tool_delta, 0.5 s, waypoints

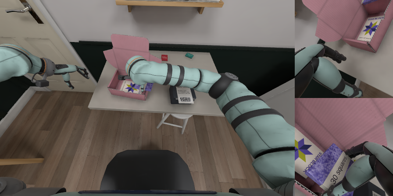R -11 403 332, 1 100 -1, 25 1 97, 81, tips 13 -12 103, 18 89 104, 3 87 105. L -325 367 311, 0 100 -1, -58 -1 -82, 70, tips 13 3 104, 18 -78 107, 3 -82 105. Base. Head 0 47. Camera 1276, 0 86 51, 100 0 0

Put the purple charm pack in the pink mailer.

R609518511500501499493t499505501i500496502m500498500 L500500500500500500499t500500500i500496498m500500500 B500500500 E501500
